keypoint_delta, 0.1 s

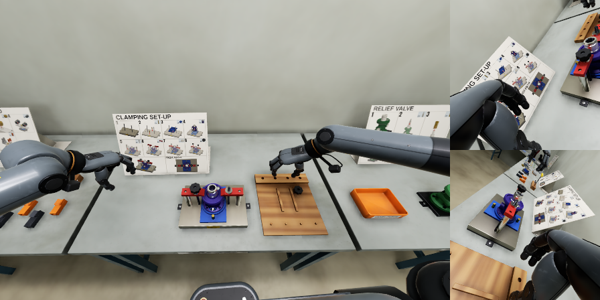R 231 533 374, 1 100 1, -98 0 22, 54, tips 16 11 123, 27 82 125, 6 82 125, -13 41 66. L -346 465 308, 0 100 0, -47 0 -88, 57, tips 17 -10 124, 27 -84 125, 6 -84 125, -13 -40 67. Base. Head -4 47. Camera 688, 0 73 68, 100 0 0

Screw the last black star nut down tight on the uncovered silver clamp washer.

R545524502506500506494500490t500500500i500500500r500500500 L500500500503500504498500496t500501500i500500500m500499500r500500500 B500500500 E500500
